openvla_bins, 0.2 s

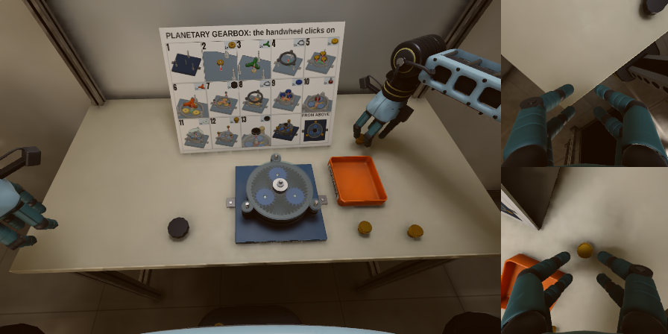R 318 -87 648, 0 56 83, 85 -43 30, 37, tips 18 -27 131, 19 26 131, -19 26 130, -19 -26 131. L -375 97 421, 0 56 83, 77 52 -36, 28, tips 19 22 131, 19 -23 131, -19 -22 131, -19 21 131. Base. Head -1 56. Camera 537, 0 -56 -83

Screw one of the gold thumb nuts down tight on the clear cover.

128 133 135 128 128 128 89 128 128 128 128 128 128 128 128 128 128 128 128 128 128 128 128 128 128 65 128 128 128 128 128 128 128 128 128 128 128 128 128 128 128 128 128
